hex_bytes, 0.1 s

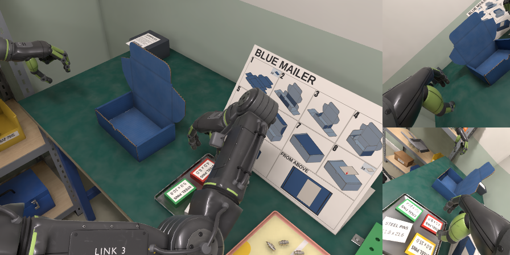R 36 604 555, -2 100 3, -75 -3 66, 53, tips 15 13 124, 23 80 125, 7 81 125, -10 40 66, -22 39 60. L -408 554 827, 31 93 20, -79 37 -49, 46, tips 15 -16 124, 24 -77 125, 6 -77 125, -10 -40 66, -21 -39 59. Base. Camera 1506, 0 69 73, 100 0 0

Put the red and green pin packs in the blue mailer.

81A8018E38007FC820726800800800800800800800800800800800800800800800800800800800800800854800800800800800800800800800800800800800800800800800800
